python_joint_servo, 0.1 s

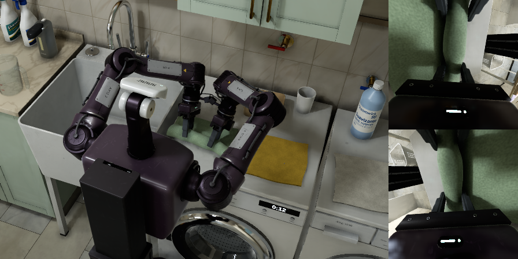R joints 114 14 -126 79 -71 58 65, 456 -73 32, -48 17 -86, 87 -4 -49, 37. L joints 116 5 -130 74 -67 64 63, 461 36 34, -49 -12 -86, -87 4 49, 35. Torso joints 616. Base. Camera -737 -508 1361, 65 28 -70, 41 -91 1
right.servo_j([1.993, 0.245, -2.196, 1.386, -1.247, 1.016, 1.127])
right.gripper.move(0.037)
left.servo_j([2.020, 0.085, -2.273, 1.299, -1.176, 1.119, 1.098])
left.gripper.move(0.035)
torso.move(0.616)
base.move(0.000, 0.000, 0.000)

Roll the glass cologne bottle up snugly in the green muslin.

right.servo_j([1.985, 0.122, -2.326, 1.246, -1.287, 1.224, 1.009])
right.gripper.move(0.029)
left.servo_j([2.005, -0.042, -2.421, 1.164, -1.193, 1.343, 0.997])
left.gripper.move(0.027)
